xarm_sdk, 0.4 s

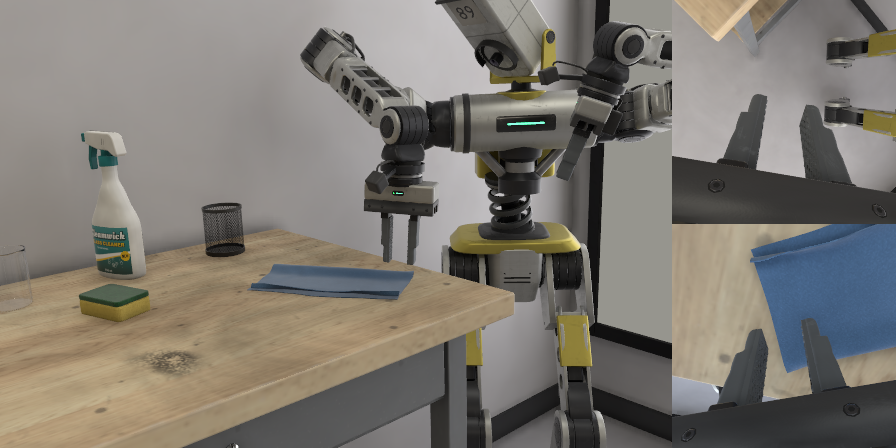R 470 -251 56, -1 -6 -100, -21 -98 6, 28. L 402 19 176, -8 -35 -93, -98 21 0, 28. Camera 1487 -209 336, -97 -14 -22, -13 99 -5
right.set_servo_cartesian([470.2, -251.1, 55.9, 176.4, 0.0, -11.9])
right.set_gripper_position(220)
left.set_servo_cartesian([402.1, 18.7, 176.4, 180.0, -21.0, -102.0])
left.set_gripper_position(218)

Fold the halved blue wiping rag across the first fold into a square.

right.set_servo_cartesian([474.0, -253.9, 10.9, 176.4, -0.1, -12.0])
left.set_servo_cartesian([402.9, 19.3, 176.4, 179.9, -21.0, -102.0])
